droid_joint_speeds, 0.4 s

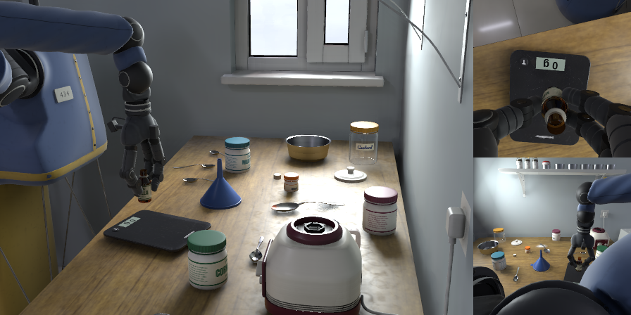R joints 134 59 -125 133 -78 18 79, 548 -343 122, 0 0 -100, 16 99 0, 22, tips 0 -23 176, 15 22 178, -15 21 178. Torso joints 505. Base. Camera 1187 -1564 618, -30 91 -30, 95 31 -2

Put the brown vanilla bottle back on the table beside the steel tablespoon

[-0.02, -0.03, 0.01, -0.03, 0.01, 0.00, -0.01, 0.95, 0.000, 0.000, 0.000, 0.000, 0.000, 0.000, 0.000, 0.000, 0.000, 0.000, 0.000, 0.000, 0.000]
